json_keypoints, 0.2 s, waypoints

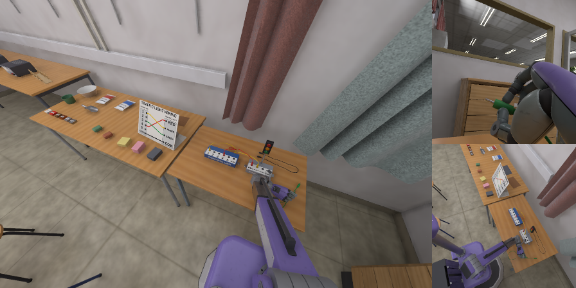R 521 -97 76, 16 -87 -47, -49 -48 73, 0, tips 18 35 104, 19 58 104, 7 34 77, -8 30 70, -17 31 62. Base. Head 23 49. Camera 28 202 926, 61 26 -75, 39 -92 0
{"arm": {"points": [501.7, 7.5, 131.7, 525.7, -92.1, 68.5, 515.8, -101.7, 83.0], "thumb": [17.7, 35.1, 103.5], "index": [19.2, 57.9, 103.9], "middle": [6.7, 33.5, 77.4], "ring": [-8.2, 29.7, 69.5], "little": [-17.2, 30.9, 62.0]}, "base": [0.0, 0.0, 0.000], "head": [0.401, 0.849]}

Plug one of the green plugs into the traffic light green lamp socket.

{"arm": {"points": [498.9, 11.4, 129.6, 537.9, -92.0, 81.9, 527.1, -100.8, 96.2], "thumb": [17.9, 36.1, 102.5], "index": [19.8, 54.4, 102.0], "middle": [6.7, 33.5, 77.3], "ring": [-8.5, 29.7, 68.2], "little": [-17.0, 31.2, 62.4]}, "head": [0.399, 0.849]}
